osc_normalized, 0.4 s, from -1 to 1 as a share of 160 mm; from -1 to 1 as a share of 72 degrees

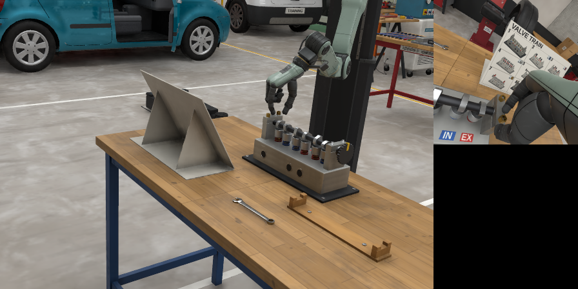R 635 -220 1045, -1 0 -100, 46 -89 0, 12, tips 20 34 149, 21 78 150, 8 52 90, -13 48 79. Base. Camera 2388 -58 1549, -92 -20 -35, -23 97 7

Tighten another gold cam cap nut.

[0.005, -0.002, 0.001, -0.004, -0.003, 0.439, 0.79, 0.000, 0.000, 0.000, 0.000, 0.000, 0.000, 0.000, 0.000, 0.000, 0.000, 0.000, 0.000, 0.000, 0.000, 0.000]
